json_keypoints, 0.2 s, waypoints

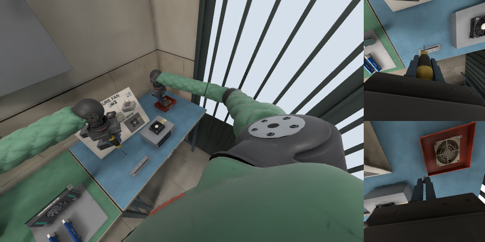R 813 -376 132, 1 0 -100, 28 -96 0, 8. L 556 18 260, 0 -1 -100, -22 -97 1, 29. Base. Head -38 50. Camera 126 -50 773, 50 -40 -77, -62 -79 0
{"right": {"points": [812.3, -376.2, 251.7, 809.3, -363.0, 131.7, 817.1, -389.8, 131.8]}, "left": {"points": [556.4, 18.7, 380.0, 550.9, -6.0, 260.2, 561.8, 41.6, 259.8]}, "base": [0.0, 0.0, 0.000], "head": [-0.664, 0.872]}

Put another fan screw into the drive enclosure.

{"right": {"points": [780.0, -364.6, 266.8, 776.5, -352.4, 146.8, 783.5, -376.6, 146.8]}, "left": {"points": [556.5, 18.7, 380.1, 554.2, 8.0, 260.2, 558.7, 27.5, 260.0]}}
